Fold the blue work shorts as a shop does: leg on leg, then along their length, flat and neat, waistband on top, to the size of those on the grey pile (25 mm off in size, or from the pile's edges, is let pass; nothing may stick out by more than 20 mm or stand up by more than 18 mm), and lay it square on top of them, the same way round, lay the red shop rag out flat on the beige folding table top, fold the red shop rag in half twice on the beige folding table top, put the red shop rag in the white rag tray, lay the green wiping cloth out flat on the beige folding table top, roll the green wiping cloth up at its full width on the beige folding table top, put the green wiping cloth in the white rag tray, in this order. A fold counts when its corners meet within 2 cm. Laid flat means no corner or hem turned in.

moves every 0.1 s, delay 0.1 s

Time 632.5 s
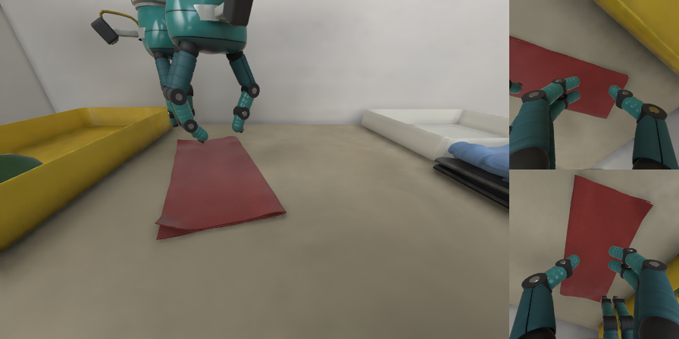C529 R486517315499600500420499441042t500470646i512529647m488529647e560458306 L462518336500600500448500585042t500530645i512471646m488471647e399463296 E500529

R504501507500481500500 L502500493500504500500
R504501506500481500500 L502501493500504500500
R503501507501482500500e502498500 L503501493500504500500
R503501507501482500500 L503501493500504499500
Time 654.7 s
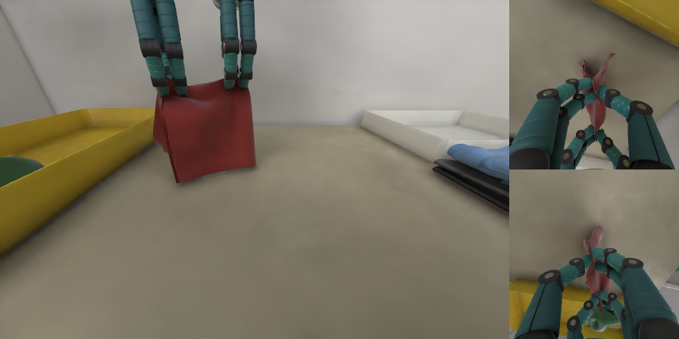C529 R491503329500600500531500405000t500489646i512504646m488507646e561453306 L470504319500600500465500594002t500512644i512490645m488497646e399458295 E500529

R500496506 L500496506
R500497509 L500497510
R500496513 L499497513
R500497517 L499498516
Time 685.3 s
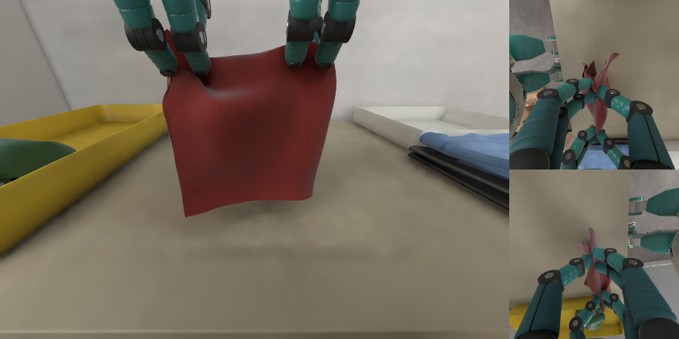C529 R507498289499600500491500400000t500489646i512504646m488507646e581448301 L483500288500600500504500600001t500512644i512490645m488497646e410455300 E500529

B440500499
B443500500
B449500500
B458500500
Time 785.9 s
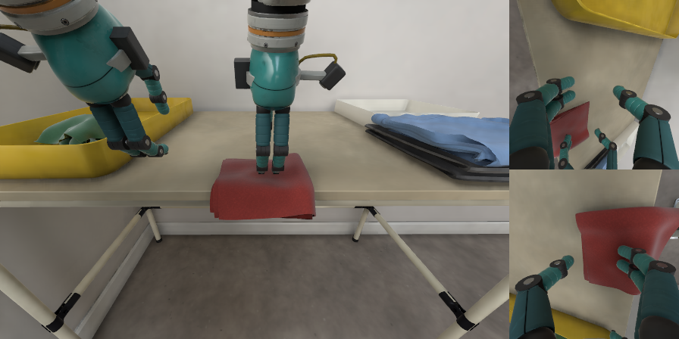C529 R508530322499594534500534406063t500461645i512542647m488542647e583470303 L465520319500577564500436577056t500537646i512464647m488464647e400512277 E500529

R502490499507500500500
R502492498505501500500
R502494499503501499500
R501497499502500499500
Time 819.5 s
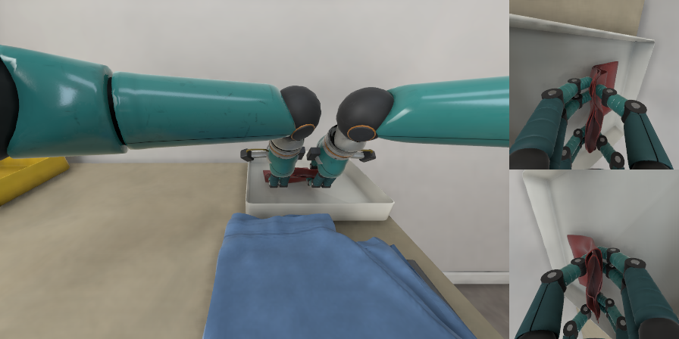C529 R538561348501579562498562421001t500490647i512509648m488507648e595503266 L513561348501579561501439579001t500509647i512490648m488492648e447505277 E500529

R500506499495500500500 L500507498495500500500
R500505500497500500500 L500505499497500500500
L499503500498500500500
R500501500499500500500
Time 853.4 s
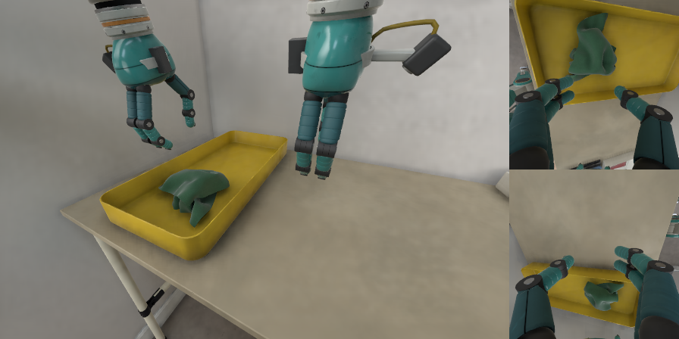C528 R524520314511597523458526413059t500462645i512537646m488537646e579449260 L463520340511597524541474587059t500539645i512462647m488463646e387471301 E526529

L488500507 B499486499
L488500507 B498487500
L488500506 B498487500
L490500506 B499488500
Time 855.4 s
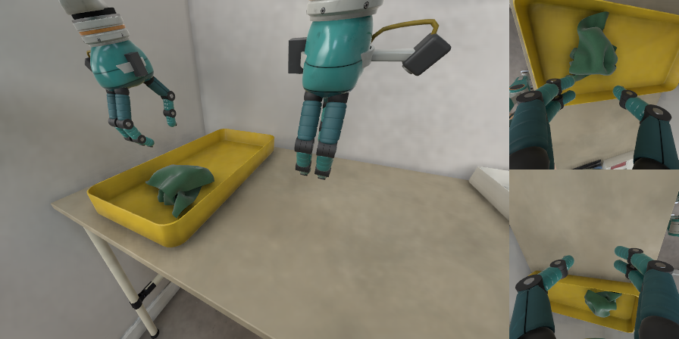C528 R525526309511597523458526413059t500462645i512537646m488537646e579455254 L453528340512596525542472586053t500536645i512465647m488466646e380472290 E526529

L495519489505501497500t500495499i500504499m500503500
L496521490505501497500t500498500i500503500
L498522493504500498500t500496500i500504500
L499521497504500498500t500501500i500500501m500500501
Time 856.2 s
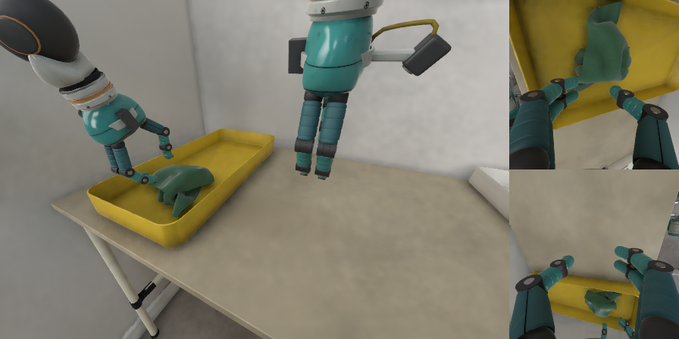C528 R525526309511597523457526413059t500462645i512537646m488537646e579455254 L451546335518591537540458582045t500532645i512470646m488469647e374474283 E526529

L500522500502500499500
L501519502502500499500
L500516502501500500500
L501511502
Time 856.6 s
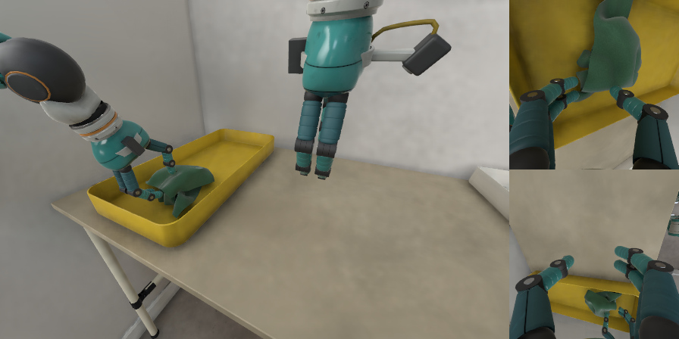C528 R525526309511597523457526413059t500462645i512537646m488537646e579455254 L451556335520589541539455580046t500532645i512469647m488470647e373481282 E526529

L501505501
L500502501
hold
L500500500
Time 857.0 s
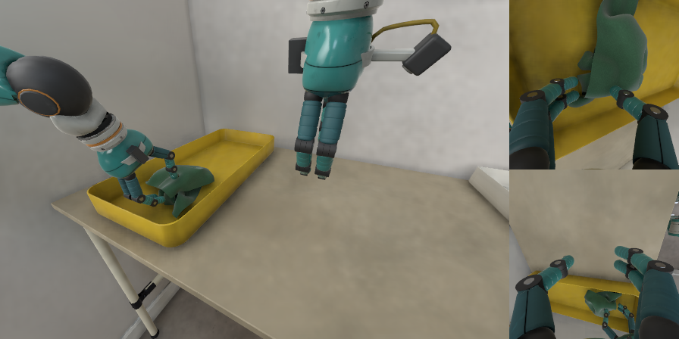C528 R525526309511597523457526413059t500462645i512537646m488537646e579455254 L451559335520589541540455580046t500532645i512469647m488470647e374484282 E526529

hold
hold
L500500500502500499500
L499500500504500498500
L498500500505500497500
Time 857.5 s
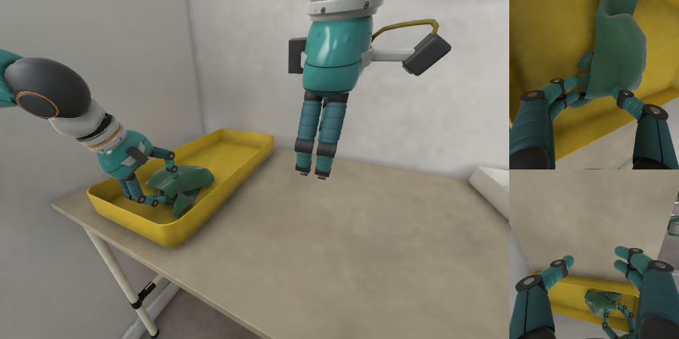C528 R525526309511597523457526413059t500462645i512537646m488537646e579455254 L451559335521588543539453579046t500532645i512469647m488470647e374484282 E526529

L498500500507500497500
L499500500507500497500
L500500500507500496500
L501500502505500497500
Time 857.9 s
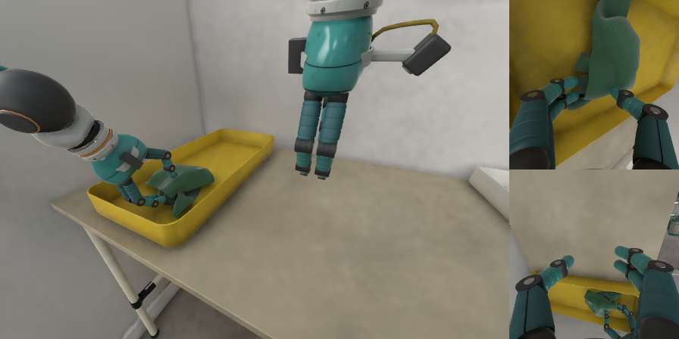C528 R525526309511597523457526413059t500462645i512537646m488537646e579455254 L450559336525582551537443574046t500532645i512469647m488470647e372484279 E526529

L502500505503500499500
L504499508502500499500
L504499508
L503498506501500500500
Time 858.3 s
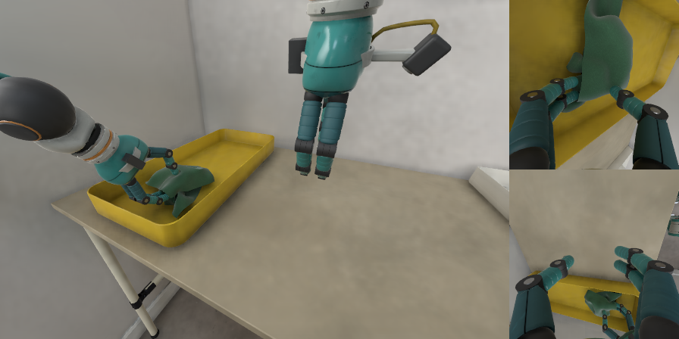C528 R525526309511597523457526413059t500462645i512537646m488537646e579455254 L452558338527579555535439571046t500532645i512469647m488470647e371486278 E526529

L502496505501500500500
L502494504
L503493504
L503493503
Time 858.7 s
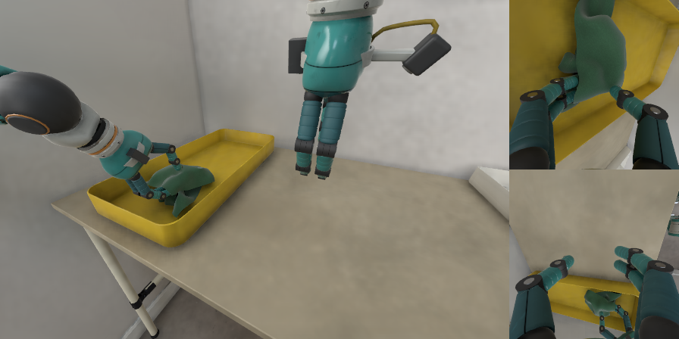C528 R525526309511597523457526413059t500462645i512537646m488537646e579455254 L453556340527579555535438571046t500532645i512469647m488470647e372486279 E526529

L502493503
L502493503
L502494503
L502496503
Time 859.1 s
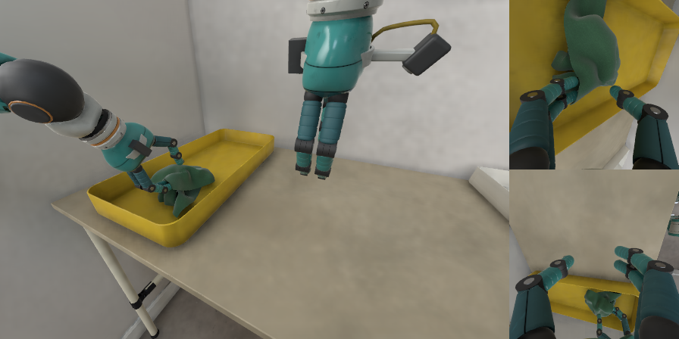C528 R525526309511597523457526413059t500462645i512537646m488537646e579455254 L454553342527579555535438571046t500532645i512469647m488470647e373484280 E526529

L501497502
L500498501
L500499500
hold
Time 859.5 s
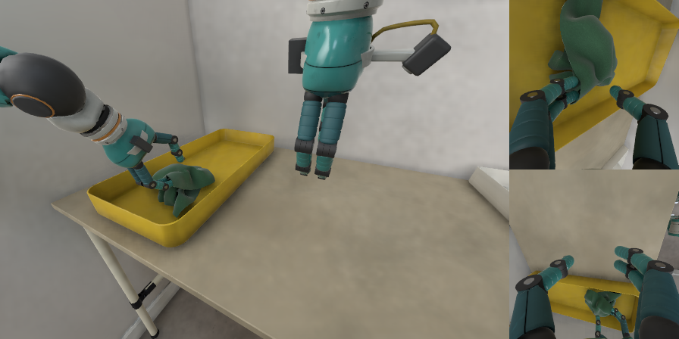C528 R525526309511597523457526413059t500462645i512537646m488537646e579455254 L454552343527579555535438571046t500532645i512469647m488470647e373484281 E526529

hold
L501500499
L503501498
L504501498
L504501498
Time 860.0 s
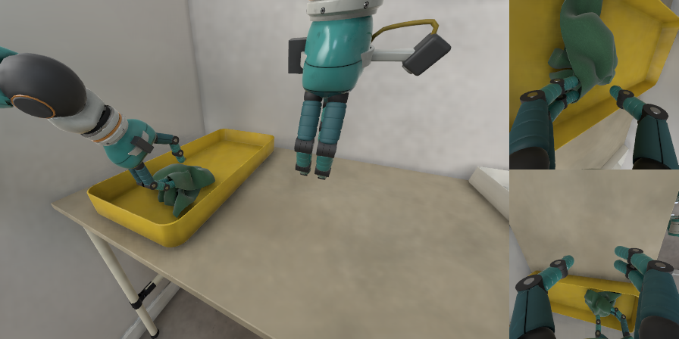C528 R525526309511597523457526413059t500462645i512537646m488537646e579455254 L455552342527579555535438571046t500532645i512469647m488470647e373484281 E526529

L504501498
L504502498
L504502499
L503501500
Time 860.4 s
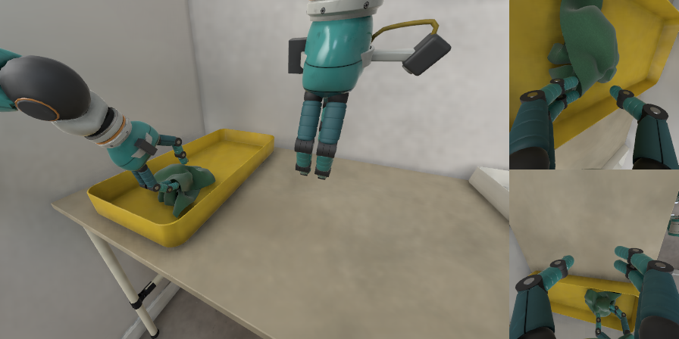C528 R525526309511597523457526413059t500462645i512537646m488537646e579455254 L457553341527579555535438571046t500532645i512469647m488470647e374486281 E526529

L503501502
L504501505
L503500506
L502500505
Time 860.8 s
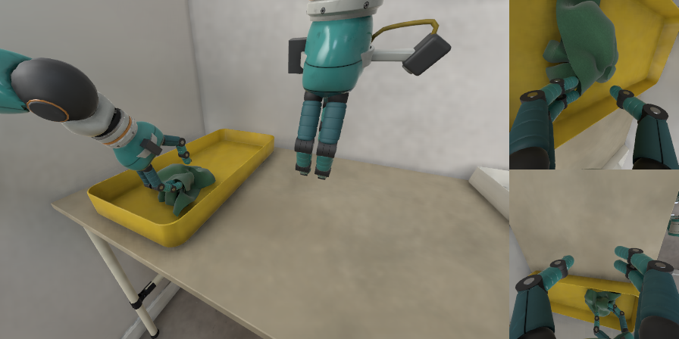C528 R525526309511597523457526413059t500462645i512537646m488537646e579455255 L458553343527579555535438571046t500532645i512469647m488470647e375488282 E526529

L502500504
L502499504
L502499503
hold
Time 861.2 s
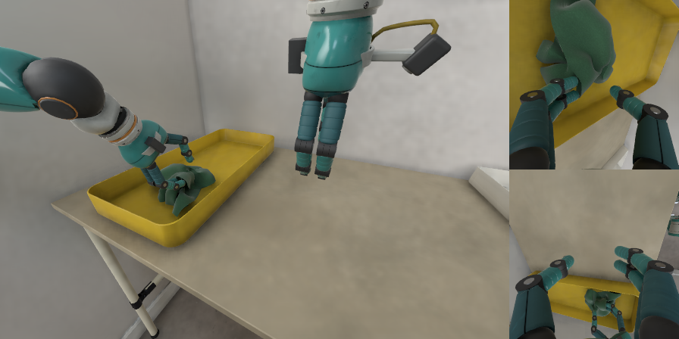C528 R525526309511597523457526413059t500462645i512537646m488537646e579455254 L459553344527579555535438571046t500532645i512469647m488470647e376489283 E526529

L500500501
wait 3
L500501499
L500502498
L500503498
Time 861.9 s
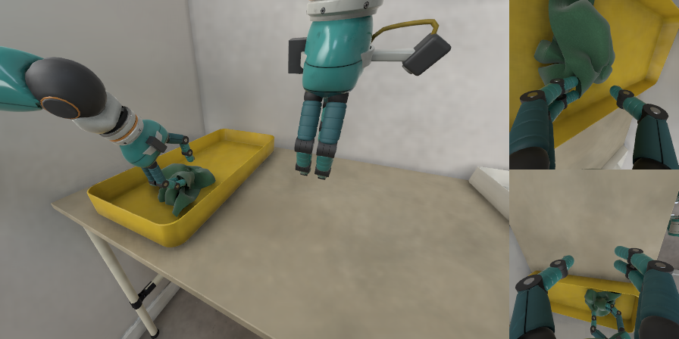C528 R525526309511597523457526413059t500462645i512537646m488537646e579455254 L459553345527579555535438571046t500532645i512469647m488470647e376489284 E526529

L500504497
L500505497
L500505497
L500504498
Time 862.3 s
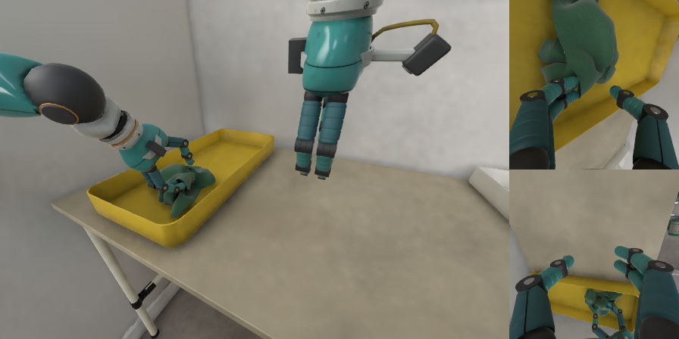C528 R525526309511597523457526413059t500462645i512537646m488537646e579455254 L459555343527579555535438571046t500532645i512469647m488470647e376490283 E526529

L500502498
L500501499
hold
hold
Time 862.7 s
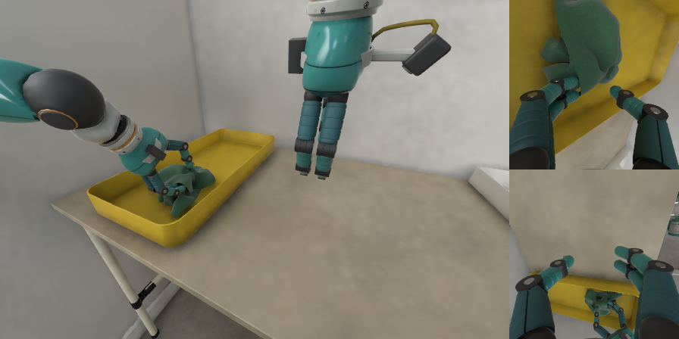C528 R525526309511597523457526413059t500462645i512537646m488537646e579455254 L459556343527579555535438571046t500532645i512469647m488470647e376491283 E526529

L500501500t500499500i500502500m500502500
Lt500490500i500510500m500511500
L499502499t500489500i500512500m500513500
L499502498t500489500i500512500m500513500
L499502498t500490500m500506499
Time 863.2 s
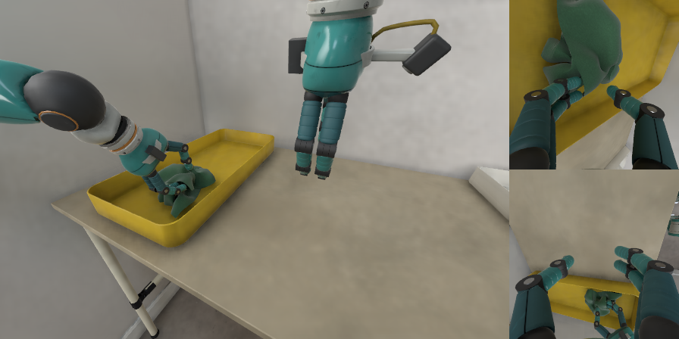C528 R525526309511597523457526413059t500462645i512537646m488537646e579455254 L459557342527579555535438571032t500525645i512476647m488477647e376491283 E526529

L499502498t500496500i500506499m500505499
L499502499t500496500i500505500m500503500
L499502499t500498499i500503499m500504499
L499502499t500498500i500502500m500501500
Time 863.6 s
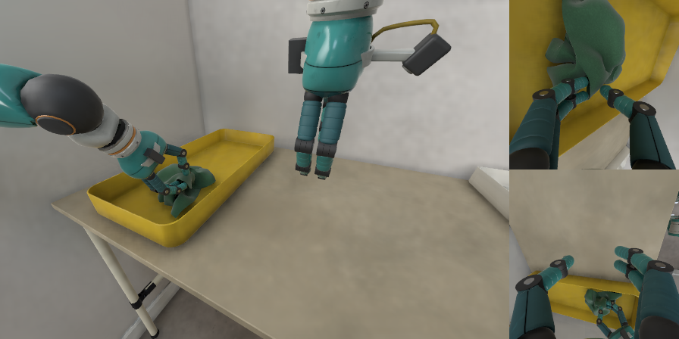C528 R525526309511597523457526413059t500462645i512537646m488537646e579455254 L459557342527579555535438571016t500517645i512484646m488485646e376491282 E526529

L499502499t500496499i500503499m500502499
Lt500493498i500505499m500505499
Lt500490496i500507497m500507497
Lt500493497i500506498m500506498
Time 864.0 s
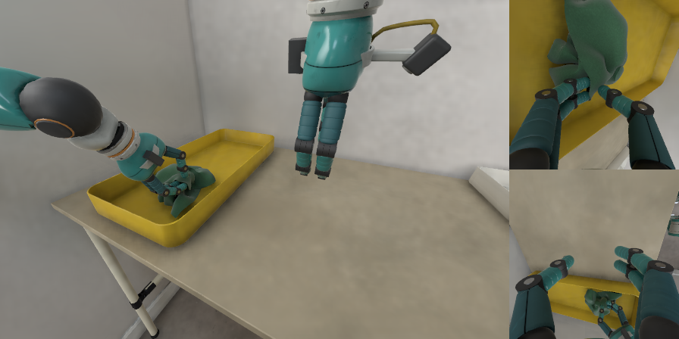C528 R525526309511597523457526413059t500462645i512537646m488537646e579455254 L458558341527579555535438571009t500513644i512487646m488487646e375491282 E526529

Lt500498500i500502500m500502500
Lt500502502i500499501m500499501
Lt500503502
Li500499501m500499501
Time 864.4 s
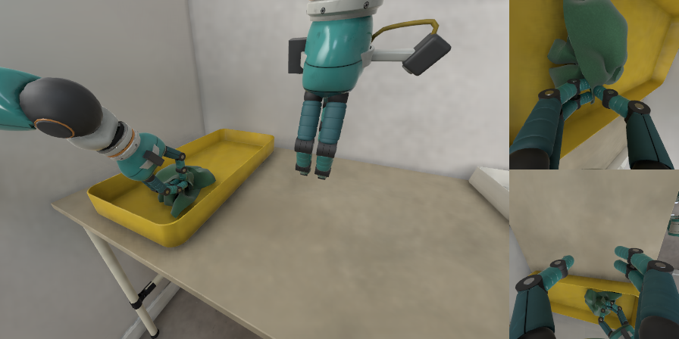C528 R525526309511597523457526413059t500462645i512537646m488537646e579455254 L458558341527579555535438571000t500509643i512491645m488492645e375491282 E526529

Lt500502501i500499501
hold
Lt500496499i500503499m500503499
Lt500498501i500503501m500503501
Li500503501
Lt500499502i500503501m500502501
Lt500497501i500505500m500504500
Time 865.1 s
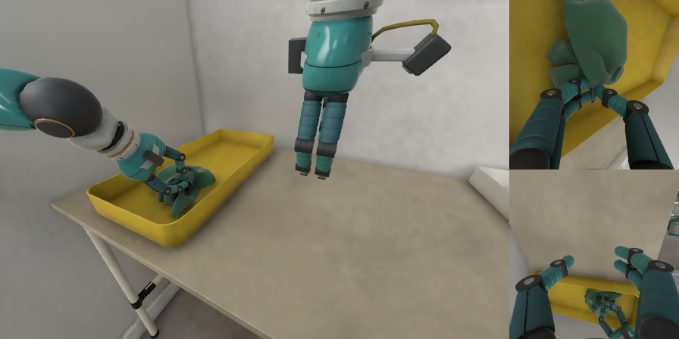C528 R525526309511597523457526413059t500462645i512537646m488537646e579455254 L458558341527579555535438571000t500508645i512492646m488493646e375491282 E526529

Lt500496500i500505500m500505500
Lt500494500i500506500m500505500
Lt500497499i500503499m500502499
Lt500490496i500508497m500507497
L500497500499500501500t500484492i500513494m500513494
L500493500498500501500t500481490i500515492m500515493
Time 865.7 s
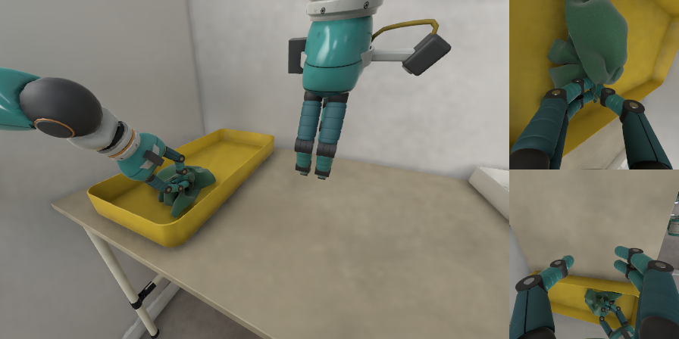C528 R525526309511597523457526413059t500462645i512537646m488537646e579455254 L458558341527579555535438571000t500507647i512495648m488494648e375491282 E526529

L501488500497500501500
L501485500496500502500i500514493
L500483501495500503500
L500482501494500503500
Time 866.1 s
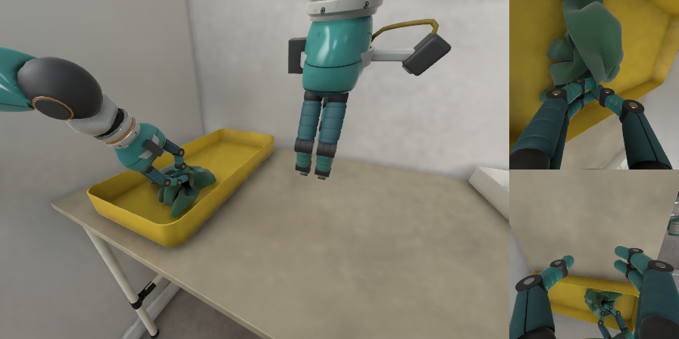C528 R525526309511597523457526413059t500462645i512537646m488537646e579455254 L458553341525582552536442573000t500506646i512496647m488495647e376487284 E526529

L500481501494500503500
L500482501494500503500
L500482502494500503500
L499482503494500503500
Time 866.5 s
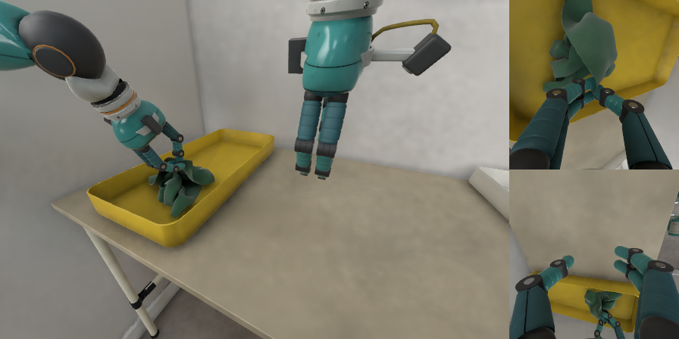C528 R525526309511597523457526413059t500462645i512537646m488537646e579455254 L458546341521587544539451578000t500506646i512496647m488495647e378481287 E526529

L499483503494500503500
L500485503494500502500
L500488503495500502500
L500491502
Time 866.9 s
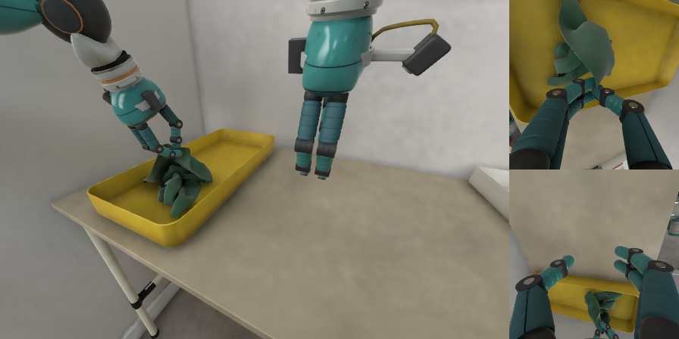C528 R525526309511597523457526413059t500462645i512537646m488537646e579455254 L458538343518592536541460582000t500506646i512496647m488495647e380477290 E526529

L500496501499500501500
L499499500
hold
L500500500
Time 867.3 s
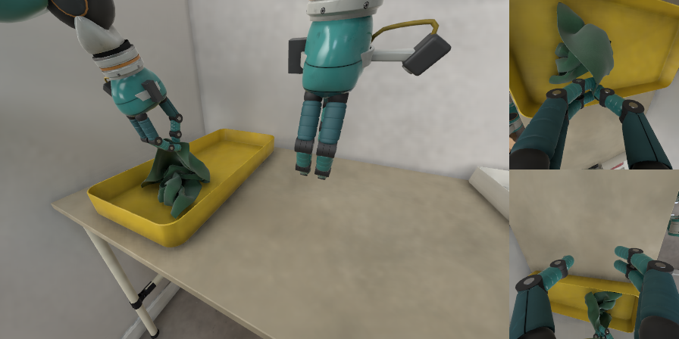C528 R525526309511597523458526413059t500462645i512537646m488537646e579455254 L458536343516593534541463583000t500506646i512496647m488495647e381477291 E526529

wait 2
R502500499500503502500t500499500i500501500 L499495500499499500500
R505499498501505503500 L498490501499498499500
R507499497502508505500 L498485503499496499500
R508498495502511507500 L498481504498495499500
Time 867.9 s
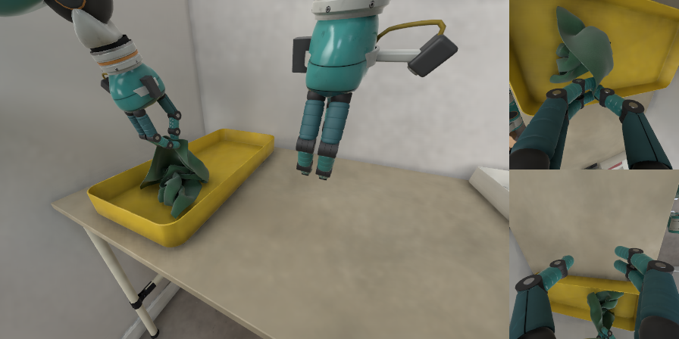C528 R526526308509597523454525415059t500461645i512538646m488537646e581455254 L457534343516593533540463584000t500506646i512496647m488495647e381476290 E526529

R509498494502512508500 L498478504497495499500
R511498494502512508500 L498477503498495499500
R511498494503513508500 L498478502498494499500
R510497494503513509500 L498477501497494499500
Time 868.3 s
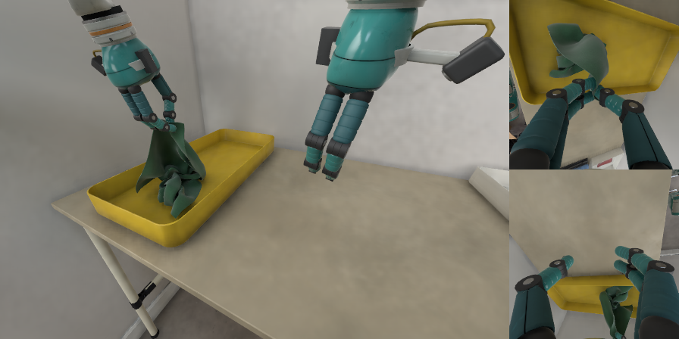C528 R530526306503597526437522426060t500461645i512538646m488537646e589456249 L456525345515594532533465588000t500506646i512496647m488495647e381472291 E526529

R510498494502513509500 L498477501497494499500
R510499495502513508500 L499477502498494499500
R510499495502513508500 L499478502498495499500
R509499494502513509500 L499479502497494499500
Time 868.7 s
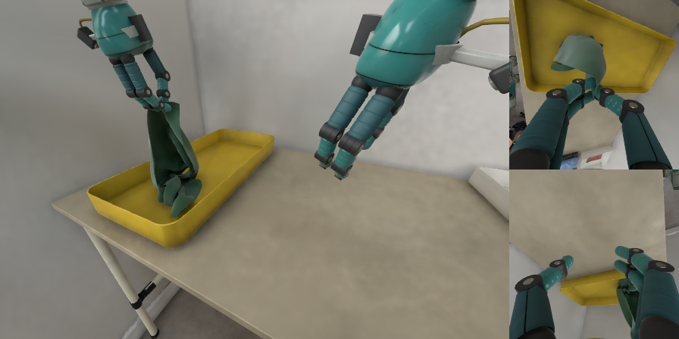C528 R534525304496595530421515441060t500461645i512538646m488537646e597457244 L456514345514595529524468592000t500505646i512496647m488495647e382469292 E526529

R510499493501513509500 L499479501497491498500
R511500494500513509500 L500478499497488496500
R510499495499512510500 L501477499497487495500
R510499494498511510500 L501477499497486495500
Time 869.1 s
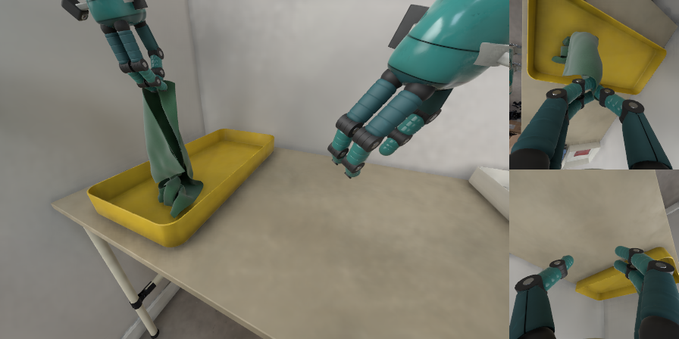C528 R539524301489594533409504459060t500461645i512538646m488537646e604460237 L455505345514595527510471595000t500505646i512496647m488496647e384466293 E526529

R510499494497512510500 L502477498497485496500
R509499494497512510500e512502485 L502476497497485496500
R509499494498512510500 L502477497497485495500
R509499494498512510500 L502478497497485495500
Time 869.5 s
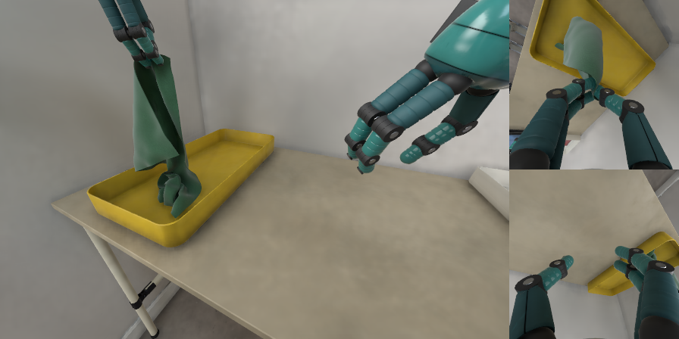C528 R543524298481593533404488476060t500461645i512538646m488537646e610462231 L456494345515595526486476596000t500505646i512496647m488496647e385463295 E526529

R509500493498511511500 L503480496497486495500
R509500494498511511500 L503480496497486495500
R509500493497512510500 L504481496497485495500
R508499493497512510500 L504482496497485495500
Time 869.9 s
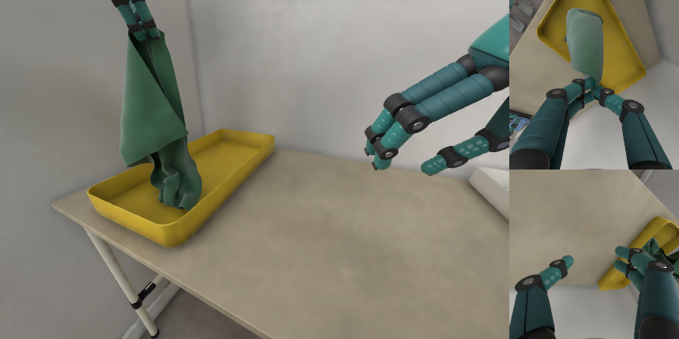C528 R546523295472590534404472494060t500461645i512538646m488537646e615464223 L457485343517595525463482591000t500505646i512496647m488496647e387461296 E526529

R509500494497512510500 L503484496497486495500
R509500494497511510500 L503485497497487495500
R508500495496511510500 L503485497497487496500
R508500495494510511500 L503486498497488497500e503490501
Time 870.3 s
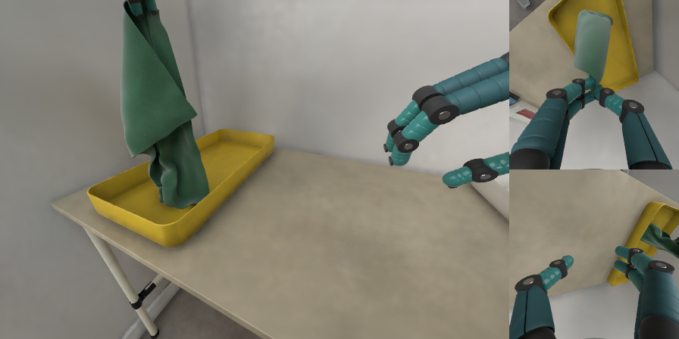C528 R550523292465586536410458513060t500461645i512538646m488537646e619466215 L459478341519595525443490582000t500505646i512496647m488496647e390459297 E526529

R508499494494510511500 L502488498497489497500
R508499494494510511500 L501488497498489496500e501491499
R507498495495510510500e504499486 L502487497498489496500
R507500494494510510500 L502489498497489496500
